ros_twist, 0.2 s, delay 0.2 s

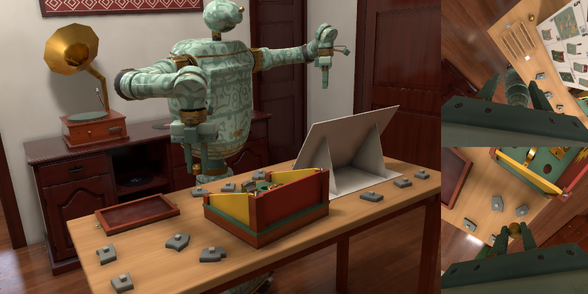R 463 -570 238, -1 0 -100, 86 51 -1, 26. L 390 322 323, 0 0 -100, 37 -93 0, 62. Base. Camera 1098 -1204 555, -63 72 -29, 76 64 -6

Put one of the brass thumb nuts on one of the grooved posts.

right_twist: {linear: {x: 0.000, y: 0.000, z: 0.000}, angular: {x: 0.00, y: 0.00, z: 0.00}}
right_gripper: {position: 0.000}
left_twist: {linear: {x: 0.000, y: 0.000, z: 0.000}, angular: {x: 0.00, y: 0.00, z: 0.00}}
left_gripper: {position: 0.062}
cmd_vel: {linear: {x: 0.037, y: 0.018}, angular: {z: 0.29}}
